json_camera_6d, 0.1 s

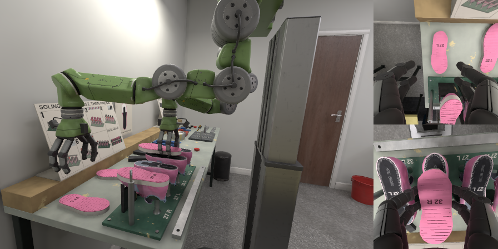R -81 111 773, -5 98 18, -28 16 -94, 59, tips 19 -39 146, 18 36 146, -18 39 146, -18 -38 146. L -364 125 567, -4 98 18, 25 -17 95, 82, tips 18 49 146, 18 -49 146, -18 -49 146, -18 49 147. Base. Camera 1219, 5 -98 -18
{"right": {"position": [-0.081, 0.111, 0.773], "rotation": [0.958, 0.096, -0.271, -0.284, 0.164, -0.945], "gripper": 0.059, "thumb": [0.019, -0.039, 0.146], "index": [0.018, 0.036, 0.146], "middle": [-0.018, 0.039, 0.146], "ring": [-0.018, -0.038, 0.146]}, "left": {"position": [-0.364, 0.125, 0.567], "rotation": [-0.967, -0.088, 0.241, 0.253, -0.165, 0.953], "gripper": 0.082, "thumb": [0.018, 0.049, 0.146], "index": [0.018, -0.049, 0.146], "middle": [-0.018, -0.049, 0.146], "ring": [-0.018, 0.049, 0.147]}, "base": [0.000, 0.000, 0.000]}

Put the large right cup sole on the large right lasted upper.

{"right": {"position": [-0.081, 0.114, 0.774], "rotation": [0.958, 0.101, -0.270, -0.283, 0.160, -0.946], "gripper": 0.044, "thumb": [0.019, -0.025, 0.145], "index": [0.018, 0.015, 0.142], "middle": [-0.018, 0.020, 0.143], "ring": [-0.018, -0.018, 0.142]}, "left": {"position": [-0.364, 0.125, 0.567], "rotation": [-0.967, -0.089, 0.241, 0.253, -0.165, 0.953], "gripper": 0.083, "thumb": [0.018, 0.049, 0.146], "index": [0.018, -0.049, 0.146], "middle": [-0.018, -0.049, 0.146], "ring": [-0.018, 0.049, 0.147]}, "base": [0.000, 0.000, 0.000]}
